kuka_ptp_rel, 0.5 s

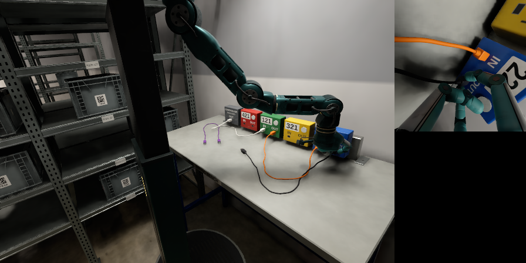R joints 39 32 54 2 -84 -47, 549 -282 48, 67 9 -74, 73 10 68, 29, tips 0 29 104, 17 10 148, -17 10 148. Torso joints 836. Base. Camera -217 -687 479, 37 85 -38, 90 -43 -10

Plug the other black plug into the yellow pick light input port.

PTP_REL {A1 -0.02, A2 0.08, A3 -0.17, A4 -0.01, A5 0.08, A6 0.02}
GRIP(35.8)
SET_thumb({thumb_x 0.0, thumb_y 0.1, thumb_z 1.9})
SET_index({index_x 1.4, index_y 0.3, index_z 2.1})
SET_middle({middle_x -0.5, middle_y 0.3, middle_z 2.1})
